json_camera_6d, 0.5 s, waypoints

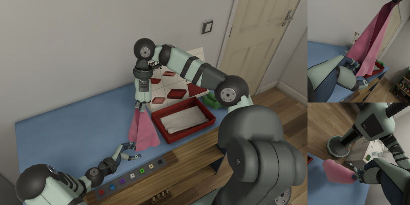R -42 0 749, -22 43 88, 12 90 -41, 0, tips 8 46 101, 17 36 103, 4 59 105, -11 46 102. L -67 204 856, 94 5 34, 21 69 -69, 31, tips 12 -17 104, 18 -61 105, 3 -62 105, -11 -62 102. Base. Camera 911, 0 -71 -71
{"right": {"position": [-0.042, 0.000, 0.749], "rotation": [0.968, -0.017, 0.249, 0.122, 0.903, -0.412], "gripper": 0.000, "thumb": [0.008, 0.046, 0.101], "index": [0.017, 0.036, 0.103], "middle": [0.004, 0.059, 0.105], "ring": [-0.011, 0.046, 0.102]}, "left": {"position": [-0.067, 0.204, 0.856], "rotation": [0.270, -0.719, -0.640, 0.208, 0.693, -0.690], "gripper": 0.031, "thumb": [0.012, -0.017, 0.104], "index": [0.018, -0.061, 0.105], "middle": [0.003, -0.062, 0.105], "ring": [-0.011, -0.062, 0.102]}, "base": [0.000, 0.000, 0.000]}

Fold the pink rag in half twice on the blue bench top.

{"right": {"position": [-0.042, 0.000, 0.749], "rotation": [0.968, -0.017, 0.249, 0.122, 0.903, -0.411], "gripper": 0.000, "thumb": [0.013, 0.047, 0.101], "index": [0.018, 0.036, 0.103], "middle": [0.004, 0.059, 0.105], "ring": [-0.011, 0.046, 0.102]}, "left": {"position": [-0.067, 0.204, 0.856], "rotation": [0.270, -0.719, -0.641, 0.208, 0.693, -0.690], "gripper": 0.031, "thumb": [0.013, -0.018, 0.104], "index": [0.018, -0.061, 0.105], "middle": [0.003, -0.061, 0.105], "ring": [-0.011, -0.061, 0.102]}, "base": [0.000, 0.000, 0.000]}
